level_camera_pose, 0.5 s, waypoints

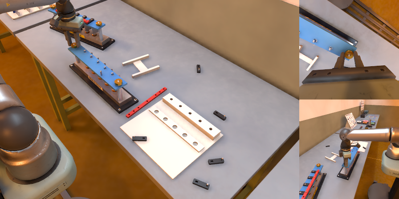R -330 648 968, 0 100 0, -97 0 24, 28. Camera 782, 0 72 70, 100 1 0
R417662492500600500403500524028

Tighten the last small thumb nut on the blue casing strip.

R417662492500600500409500540000
